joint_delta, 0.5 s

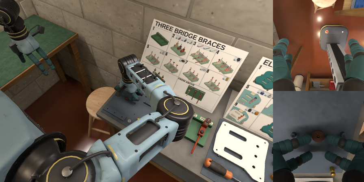R joints 75 25 -96 84 78 -77 -28, 489 -83 856, 0 0 -100, 1 100 0, 23, tips 19 -19 109, 19 20 109, -19 19 109, -19 -19 109. L joints -7 126 13 140 -62 65 -39, 318 251 1047, 0 0 -100, 0 -100 0, 112, tips 19 66 131, 19 -66 131, -19 -66 131, -19 66 131. Torso joints 731. Base. Camera 93 -344 1553, 51 29 -81, 52 -86 2

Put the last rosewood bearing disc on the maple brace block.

R500500500500500500500488t500505500i500494500m500491500r500509500 L499500500500500500500500 B500500500
